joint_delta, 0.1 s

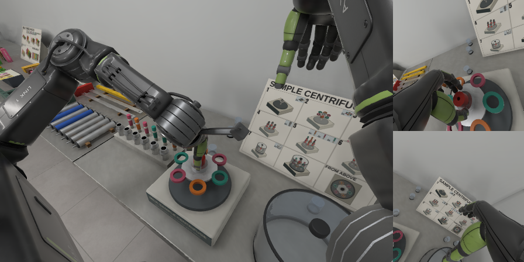R joints 131 34 -84 70 -89 99 -144, 520 -214 422, 0 0 -100, 100 0 0, 96, tips 15 -12 123, 21 106 124, 4 106 125, -13 107 122, -28 104 102. L joints 124 -4 -103 92 94 -97 125, 427 -67 170, 0 0 -100, -82 -57 0, 42, tips 15 -18 124, 24 -75 125, 7 -75 125, -10 -41 66, -21 -39 59. Torso joints 331. Base. Camera 164 -307 550, 57 54 -62, 67 -74 -3

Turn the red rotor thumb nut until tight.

R501500500500500500500500 L458475531446500413565499t500500500m500500500r500500500l500500499 B500500500
